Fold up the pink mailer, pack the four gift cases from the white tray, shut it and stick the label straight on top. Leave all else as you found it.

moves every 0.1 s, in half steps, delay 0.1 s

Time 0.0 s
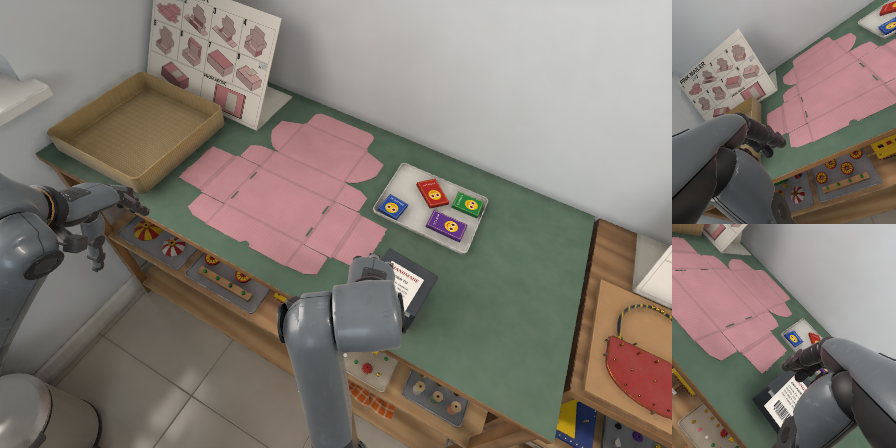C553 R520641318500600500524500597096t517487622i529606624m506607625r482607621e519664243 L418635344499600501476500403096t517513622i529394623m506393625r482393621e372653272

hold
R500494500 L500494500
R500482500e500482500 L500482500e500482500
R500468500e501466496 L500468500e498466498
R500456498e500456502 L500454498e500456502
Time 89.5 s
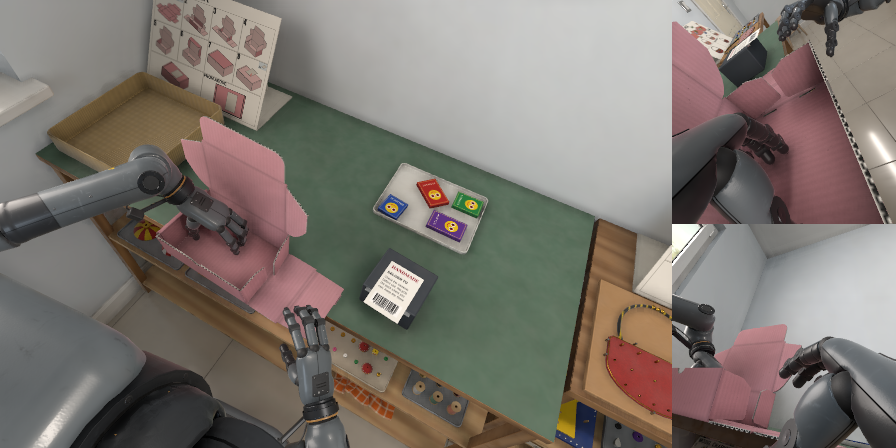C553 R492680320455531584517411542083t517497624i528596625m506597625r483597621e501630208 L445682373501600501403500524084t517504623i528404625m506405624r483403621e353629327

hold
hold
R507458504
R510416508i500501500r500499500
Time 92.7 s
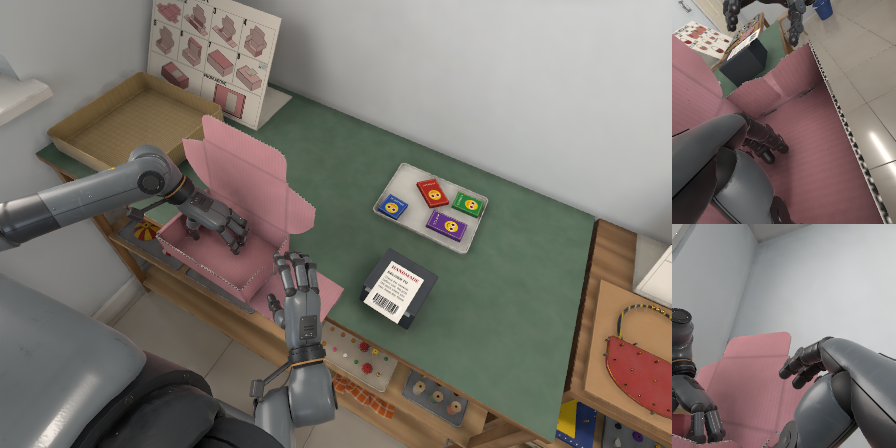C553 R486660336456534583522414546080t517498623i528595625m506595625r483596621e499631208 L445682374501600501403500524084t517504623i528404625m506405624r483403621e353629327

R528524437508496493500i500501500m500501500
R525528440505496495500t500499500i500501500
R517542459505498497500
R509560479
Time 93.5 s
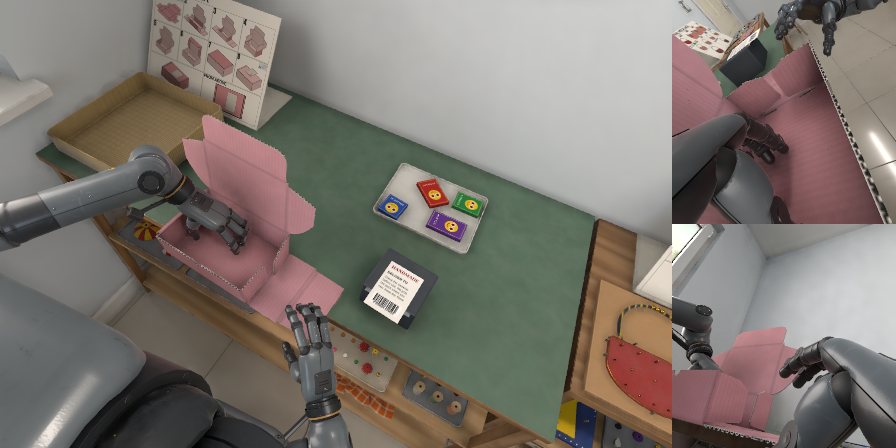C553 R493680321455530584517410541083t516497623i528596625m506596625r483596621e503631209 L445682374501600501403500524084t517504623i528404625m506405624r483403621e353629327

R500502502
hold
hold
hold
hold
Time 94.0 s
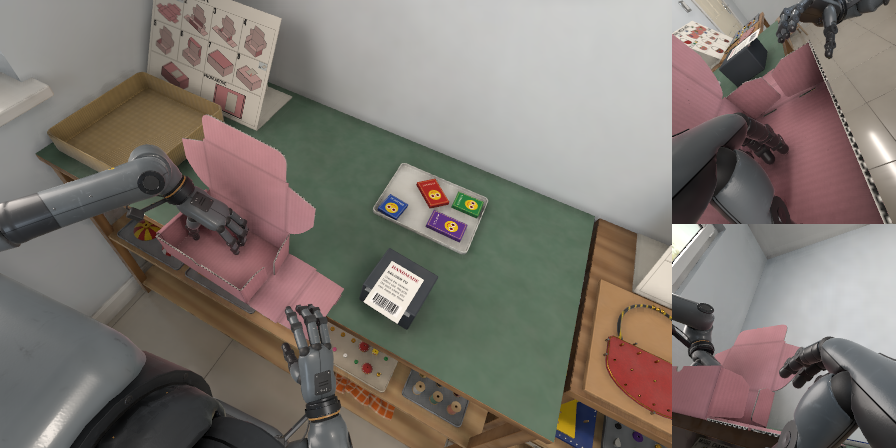C553 R493680321455530584517410541083t516497623i528596625m506596625r483596621e503631209 L445682374501600501403500524084t517504623i528404625m506405624r483403621e353629327

R503502503
hold
hold
hold
R510500521
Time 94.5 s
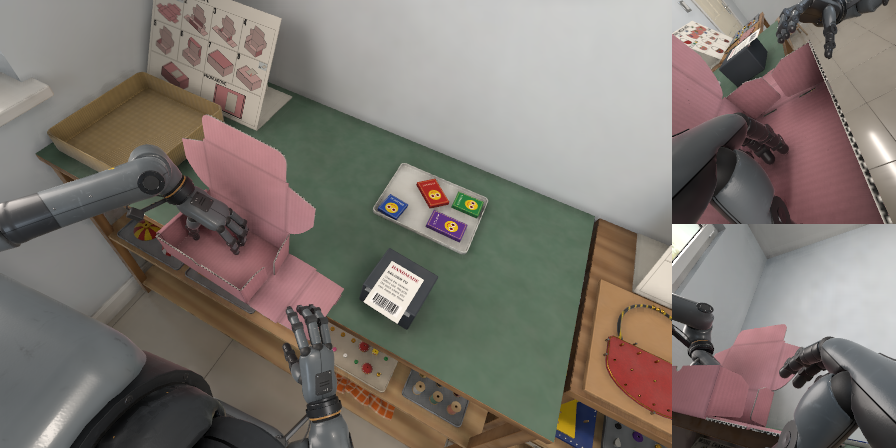C553 R493681321455530584517411541083t516497623i528596625m506596625r483596621e503631209 L445682374501600501403500524084t517504623i528404625m506405624r483403621e353629327

R522500540
R527500547
R525496542
R519470527497500503500
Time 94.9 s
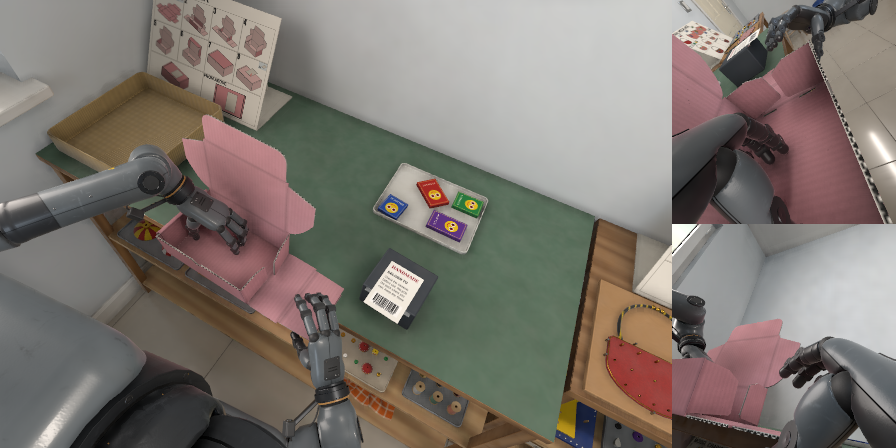C553 R497680328455530584517410541083t517497623i528596625m506596625r483596621e505633214 L445682374501600501403500524084t517504623i528404625m506405624r483403621e353629327

R514444511494502507500
R509432506490502516500e493476459
R506430510487504524500e490478461
R500436516484504527500e489480467
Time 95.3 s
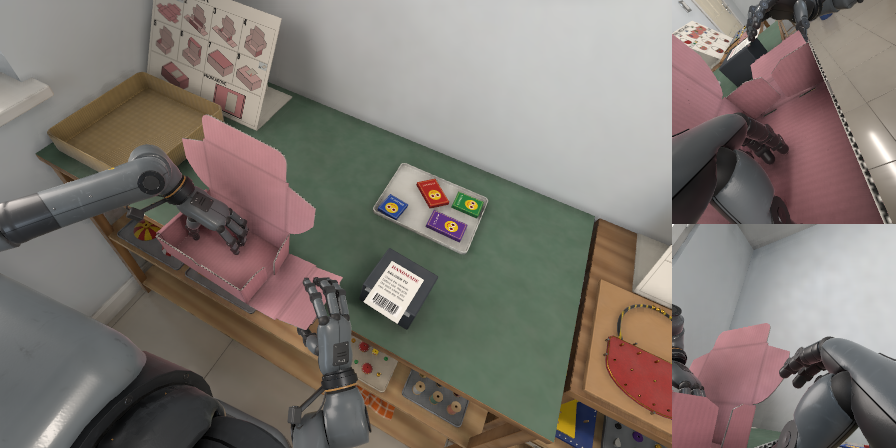C553 R500668331453531582525415546083t517496623i528596625m506596625r483596621e506630210 L445682374501600501403500524084t517504623i528404625m506405624r483403621e353629327

R491442523483504531500t500501501e485486476
R477444532485508530500t501502501e470496485
R463450537490510526500e450508495
R449462536504516521500e418520509
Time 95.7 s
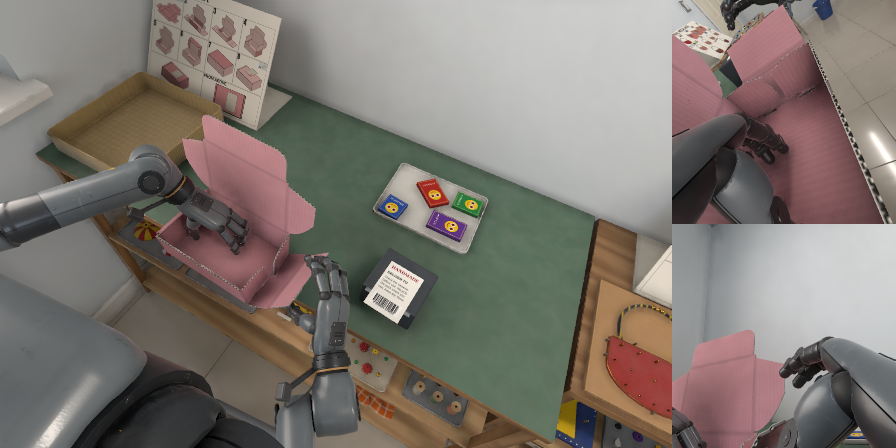C553 R496655335449530581544429554085t516495623i528596625m506596625r483596621e503627204 L445682374501600501403500524084t517504623i528404625m506405624r483403621e353629327

R439476534515520516500t502503501e397526520
R443506528516520510500e407524533
R456534525515516507500t501502500e443522537
R474558517509510506500e488520534
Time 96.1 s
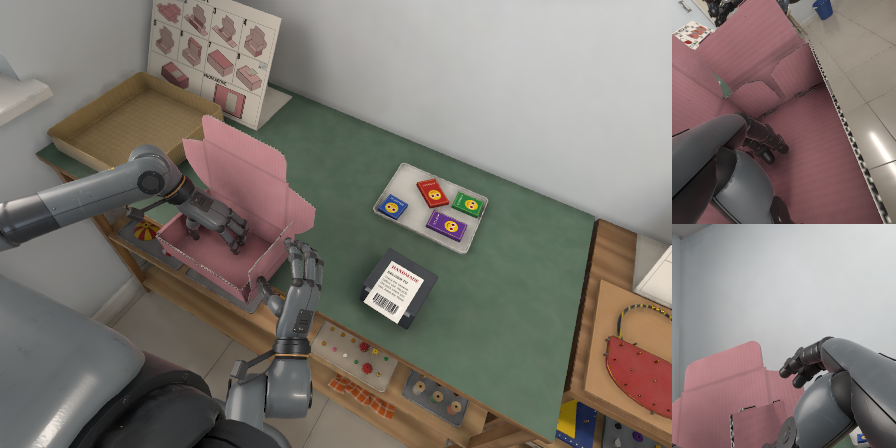C553 R484652341458517589559430541081t517498624i528596625m506596625r483596621e484632208 L445682374501600501403500524084t517504623i528404625m506404624r483403621e353629327

R490568508502502500500i500499500m500499500r500499500
R493548505494490489500t499500500i500498500
R489518504488482479500t499505501i500495501m500497500r500498500
R489504504485480476500t500511501i499492501m500495500
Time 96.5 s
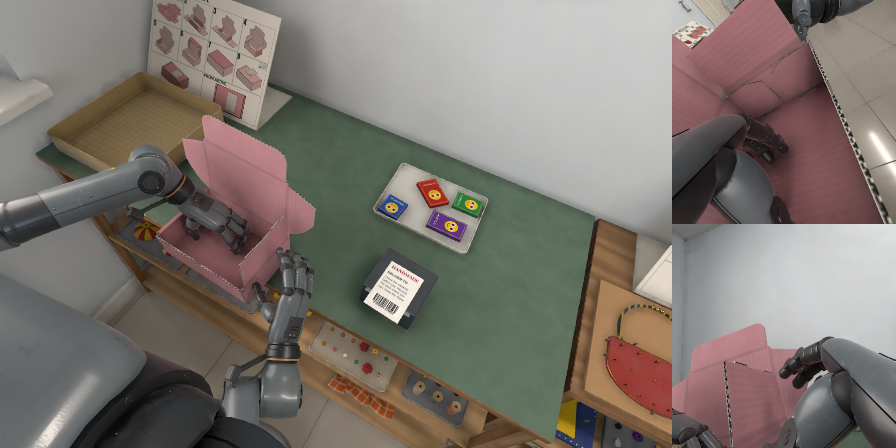C553 R481663343457518588555427542078t517500624i528595625m506596625r483596621e485635214 L445682374501600501403500524084t517504623i528404625m506405624r483403621e353629327

R489500506485478476500t501513501i499492501m500495500r500498500
R488498508487478475500t501517499i499490500m500494500r500498500
R490498508487478475500t501514499i500492500m500495500
R490500510489478475500t500503500i500498500m500499500
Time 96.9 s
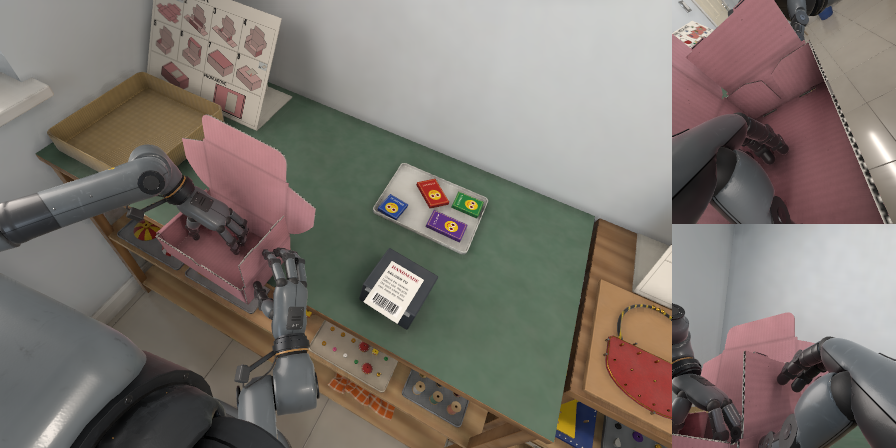C553 R478663343449536578532424556053t517517625i527584626m506589625r483593621e496634212 L445682374501600501403500524084t517504623i528404625m506405624r483403621e353629327

R487502513490480473500t500492500i500503500m500499500r500497500
R486504517492480472500t500480499i501511499m500506500r500501500
R487502520492480472500t500491499i500501499m500497500r501493500
R489504520490480471500t500492499i500505499m500502500r500499500
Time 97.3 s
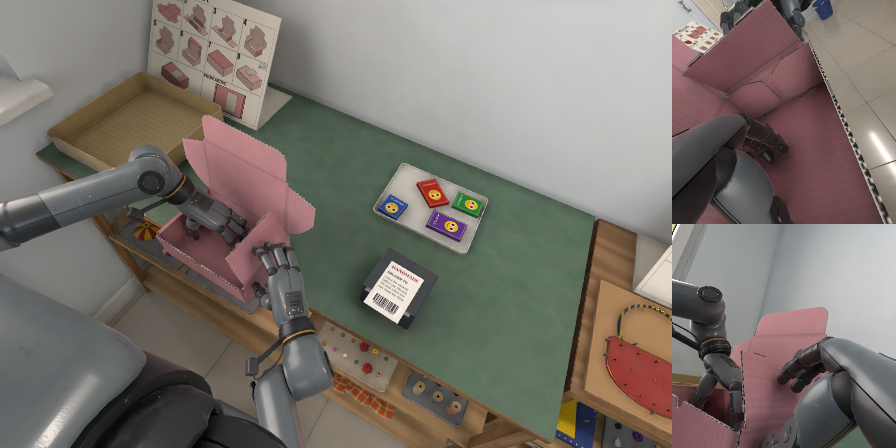C553 R475664345447554565504424565067t517506624i527589625m506590625r483591621e513632217 L445682374501600501403500524084t517504623i528404625m506405624r483403621e353629327

R492506519488482473500t500494500i501505499m500503500r500502500
R492506517486482472500t500493500i501508500m500506500r499506500
R492506519484482472500t500497500i500504500m500502500r500502500
R492508519483482474500m500501500
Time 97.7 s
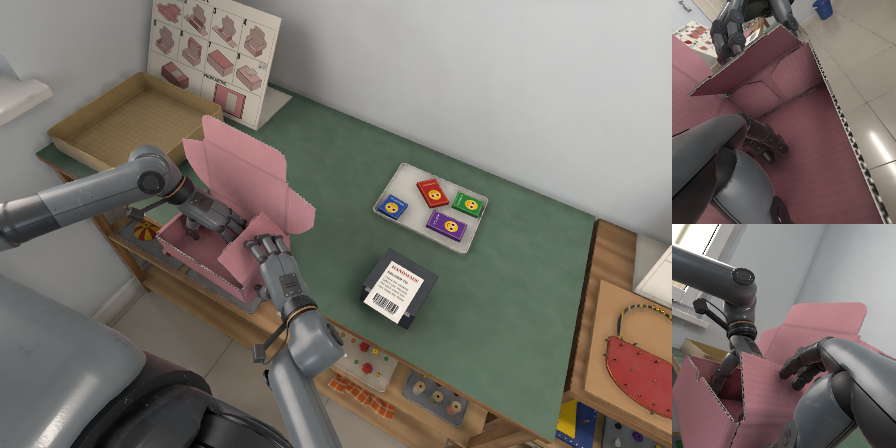C553 R473665348452569554482431570077t517500624i528595625m506593625r483593621e524629223 L445682374501600501403500524084t517504623i528404625m506405624r483403621e353629327

R494510517483480476500i500497500m500499500r500498500
R494510517481480475500t500502500m500499500
R496512518481480475500t500510501i500494501m500496500r500497500
R497512516481480475500t501522500i499488501m500492500r500497500
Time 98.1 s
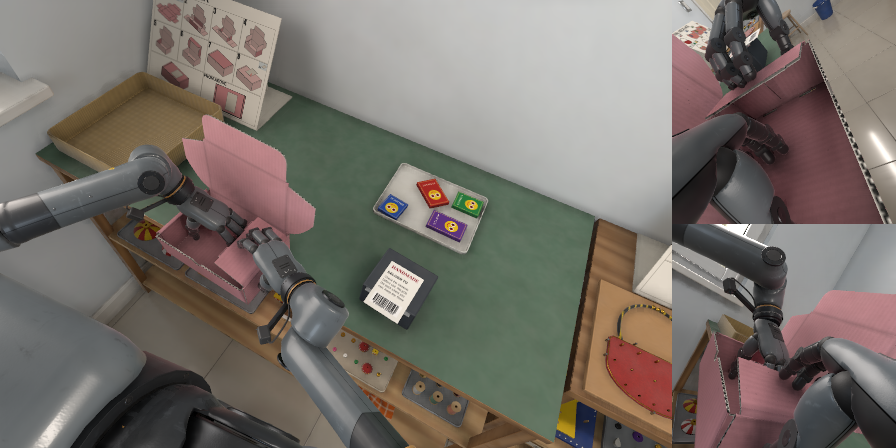C553 R472667350460583538459446574074t517502624i528593625m506592624r483592621e542621239 L445682374501600501403500524084t517505623i528404625m506405624r483403621e353629327

R499512514481480475500t501525499i499486501m500491500r500495500
R499514512481482475500t501524497i499487500m500491500r500495500
R499512514481484475500t500514498i500495499m500494499
R499514516481484473500t500514497i499492498m500488499r501494500
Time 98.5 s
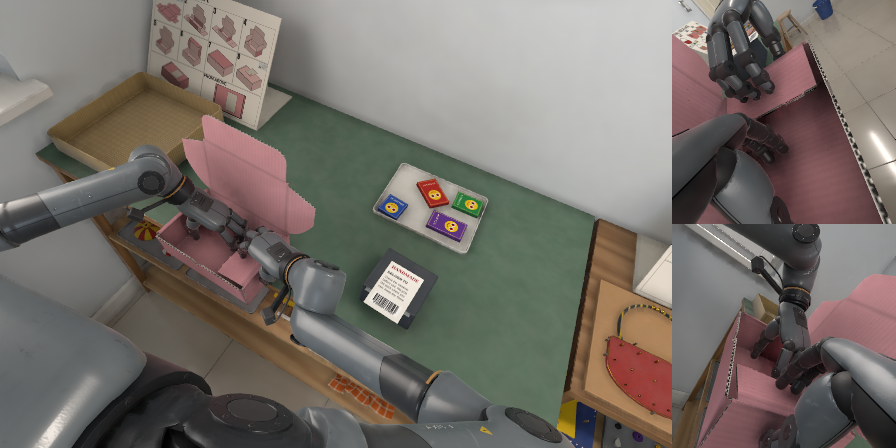C553 R472670351473594521441466573048t518518624i526579626m506585625r484586621e554605260 L445682374501600501403500524084t517505623i528404625m506405624r483403621e353629327

R499516516481482473500t499508498i500495498r501489500
R501516513485476476500t499505499i500498500m500492500r501489500
R502516509488472481500t499508499i500497500m500493500r501492500
R503516503491470484500t499509499i500497500r500499500
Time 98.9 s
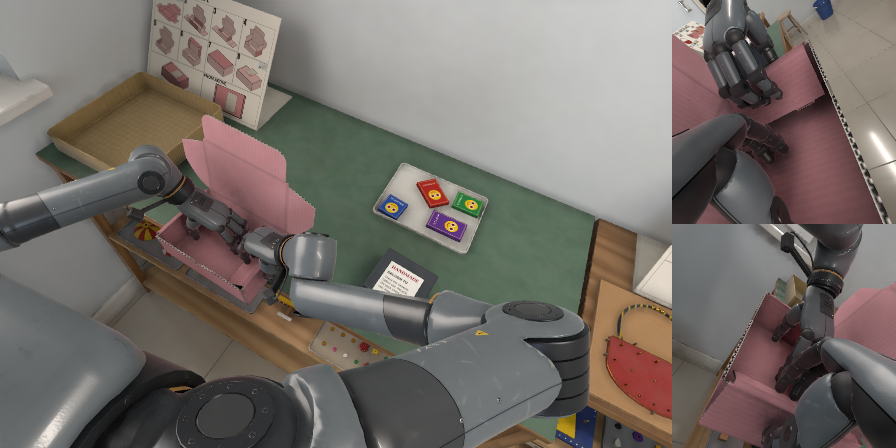C553 R473673352489599508426487566036t518522623i526574624m506576624r485576621e555586282 L445682374501600501403500524084t517504623i528404625m506405624r483403621e353629327

R506514499493470486500t500507499i500496500m500495500r500499500
R504508501495480493500t500506499i500496500m500495500r500499500
R500504502t500505499i500494499m500495500
Rt500506499i500493499m500495500r500498500
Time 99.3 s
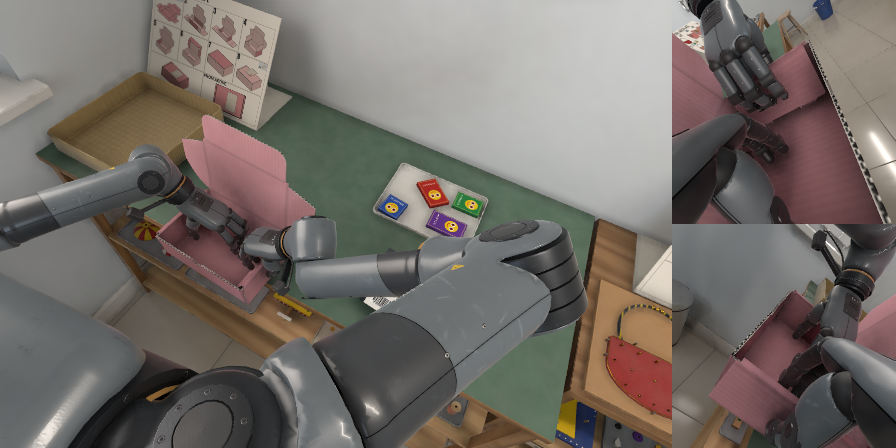C553 R474675352496600503415495552025t517529622i526571624m506571624r485574621e550573296 L445682374501600501403500524084t517504623i528404625m506404624r483403621e353629327

R500502502498500500500t500508499i499493499m500495500
Rt500505499i500495499
Rt500502500i500497500r500499500
Rt500499500i500499500
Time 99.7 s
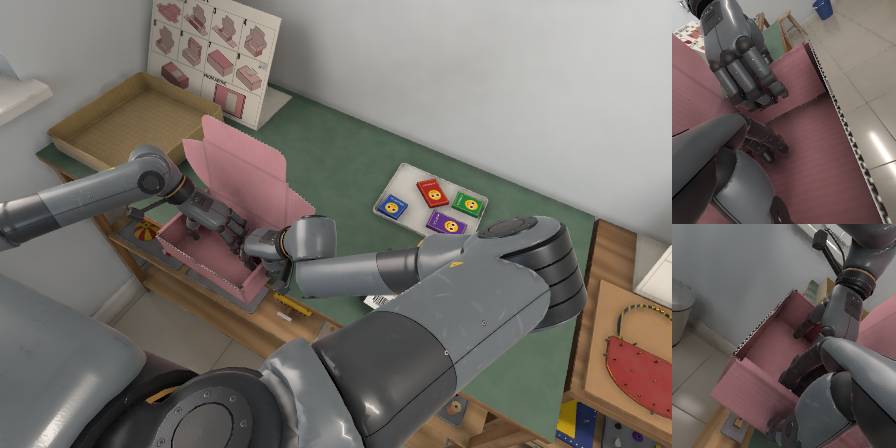C553 R475675352496600502415496552021t517530623i525567624m506567625r485572621e550572297 L445682374501600501403500524084t517504623i528404625m506405624r483403621e353629327

Rt500499500m500499499
R498504502t500498501i500501500m500499500
hold
Rt500499500
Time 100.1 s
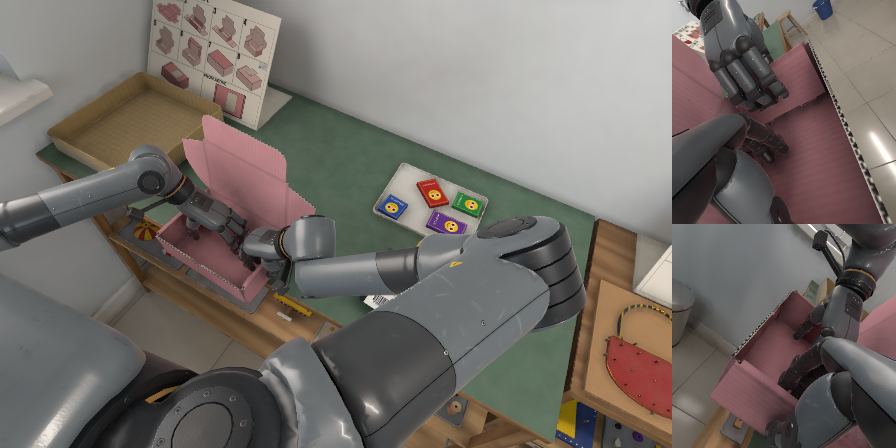C553 R474675352496600502415496552024t517527623i525568624m506567624r485572621e550572297 L445682374501600501403500524084t517504623i528404625m506405624r483403621e353629327

Rm500499500
Ri500501500
hold
R502504502t501507498i500496499m500497499r500499500
R502508500498500498500t502519495i499489498m500494498r500498500
R502510500497500495500t503525492i499486496m500492497r500497499
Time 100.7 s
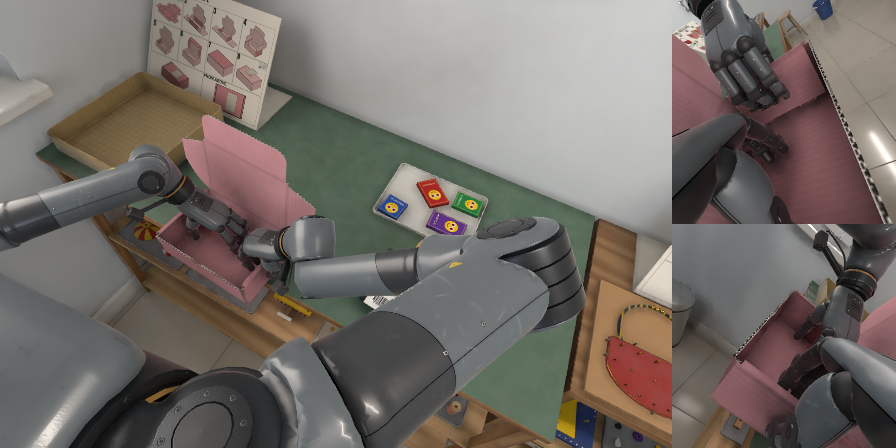C553 R474675352496600502415496552024t517527623i525568624m506567625r485571621e550572296 L445682374501600501403500524084t517504623i528404625m506405624r483403621e353629327

R500510500497500495500t503523492m500493497r500496499
R498510502t503522492i499488496m500492498
R498510500497500497500t503523492i499487496r500498500
R500510500t503524491m500491498r500498500
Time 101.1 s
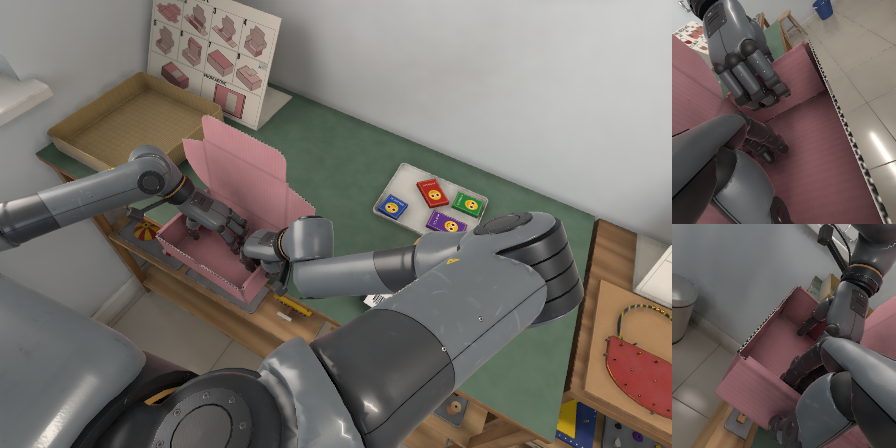C553 R475676351499600501415498553015t517533622i525564623m506564623r486567620e549572298 L445682374501600501403500524084t517505623i528404625m506405624r483403621e353629327

Rt504525490i499485495m500490497r500498500
Rt504526489r500498500
R502512498
Rt504528488i499484494m500490496r500498500
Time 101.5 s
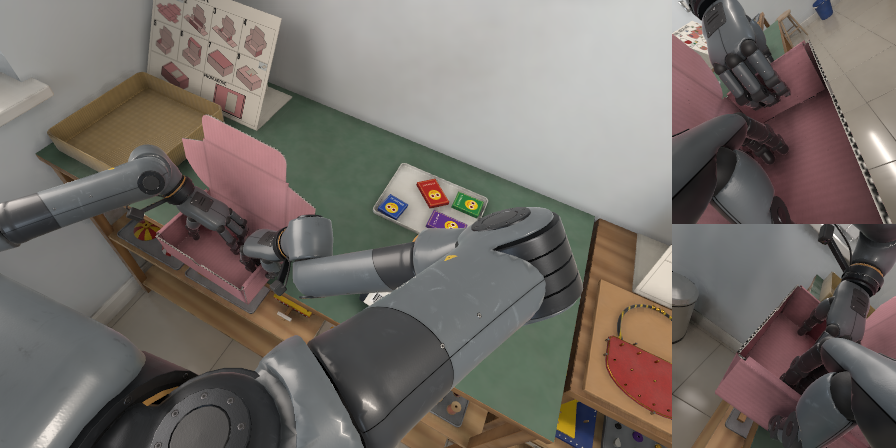C553 R475676351500600501415499553014t516533622i525563623m506563624r486565620e549571298 L445682374501600501403500524084t517505623i528404625m506405624r483403621e353629327

hold
Rr500497500
R500510498
R500508500
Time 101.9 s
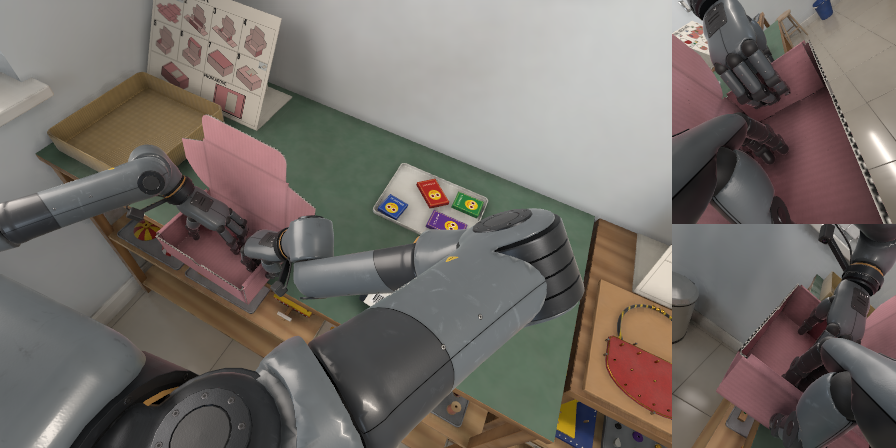C553 R475677351500600500415500553009t516536621i525561623m506561623r486563620e549571298 L445682374501600501403500524084t517505623i528404625m506405624r483403621e353629327

Rt505524489i499487495m500493498r500497500
R497506503500500500500
hold
Ri499487495m500492497r500497499
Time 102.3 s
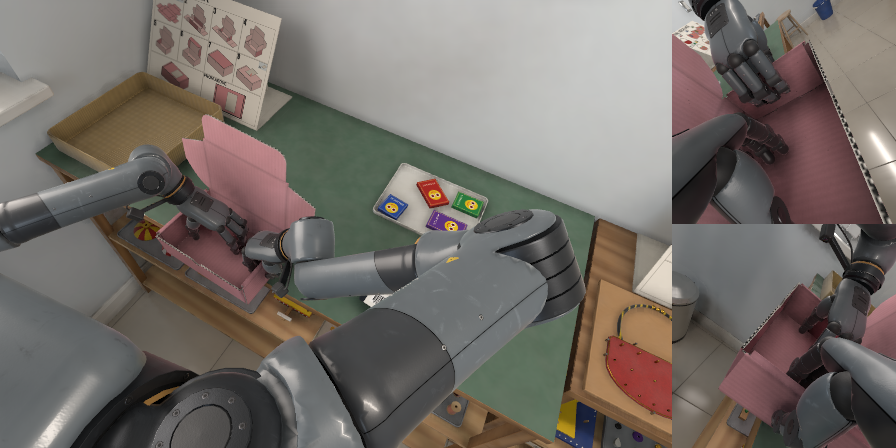C553 R476677350500600500415500553004t516539621i525558622m506559623r486560620e549571297 L445682374501600501403500524084t517505623i528404625m506405624r483403621e353629327

R497504503
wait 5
R497504503
R497502503
hold
hold
hold
Rt504518493i499492498m500493497
Rt504511497i500496499m500495498r500499500
R498498502t502506498i500498499m500497499
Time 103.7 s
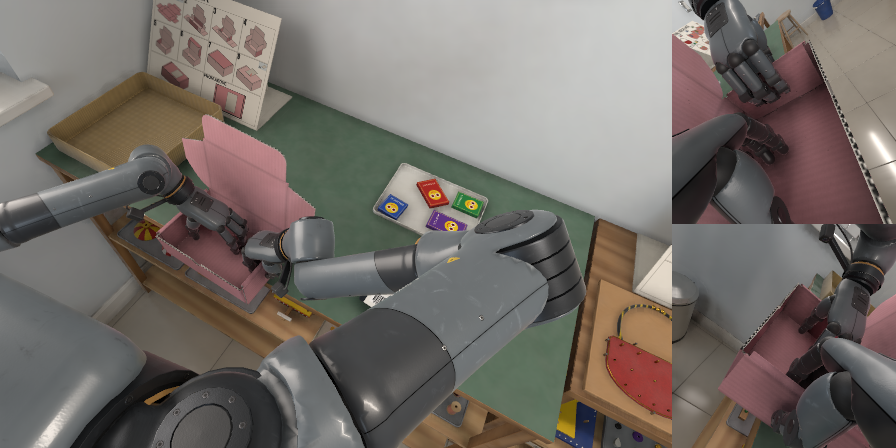C553 R476677350500600500415500553004t516538621i525558623m506559623r486560620e549571298 L445682374501600501403500524084t517505623i528404625m506405624r483403621e353629327

R498492502t500501500i500500499m500499500r500500499
R498472502t500500499m500500499r500501500
R499446504t500500499i500501499m500501499r500502500
R508434500t500500499i500502500m500502499r500503500
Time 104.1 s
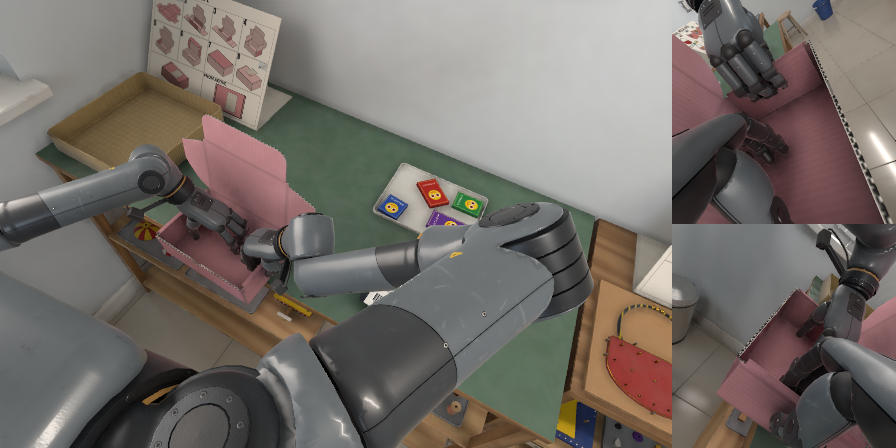C553 R475672350500600500415500553008t516536622i525560622m506560623r486560620e549568297 L445682374501600501403501524084t517505623i528404625m506405624r483403621e353629327

R521438490t500499499i500502500m500503500r500503500
R525464489t500493501i501506501m500506501r499506500
R516498493t500491502i501507502r500506501
R508520500t500492502i500505502m500505501
